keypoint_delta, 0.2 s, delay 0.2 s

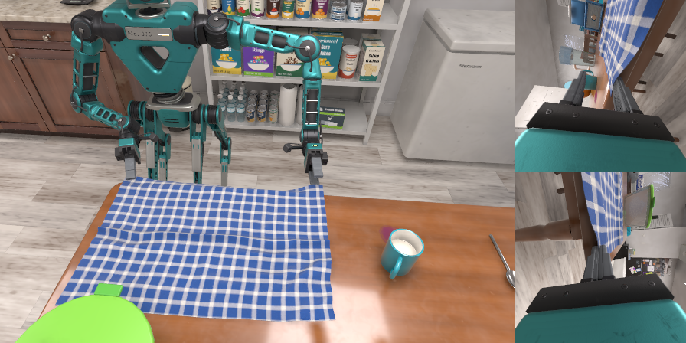R -409 754 765, 22 30 -93, 7 -95 -30, 2. L 191 732 730, 0 7 -100, 0 100 7, 50. Camera 761, 0 69 72, 100 -1 0

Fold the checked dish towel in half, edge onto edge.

R500500500501496499500505501 L500504500500488500500512502
